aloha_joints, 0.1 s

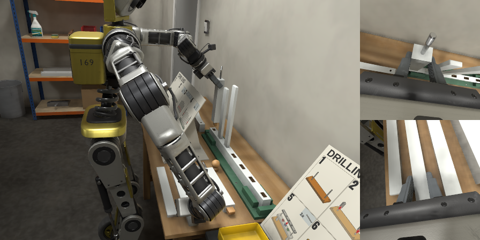R joints 68 84 -129 76 -20 60 35, 231 -432 16, 0 71 -70, 100 1 0, 29. L joints 87 16 -90 117 -137 99 98, 450 -2 276, 71 1 -71, 1 -100 0, 36. Torso joints 477. Base. Camera 43 -1019 588, 22 88 -41, 98 -21 5
[1.522, 0.273, -1.569, 2.048, -2.392, 1.729, 1.719, 0.32, 1.188, 1.463, -2.247, 1.334, -0.354, 1.055, 0.602, 0.26, 0.477, 0.000, 0.000, 0.000]

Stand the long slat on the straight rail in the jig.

[1.523, 0.273, -1.568, 2.051, -2.393, 1.730, 1.720, 0.23, 1.212, 1.493, -2.236, 1.362, -0.394, 1.062, 0.636, 0.17, 0.477, 0.000, 0.000, 0.000]
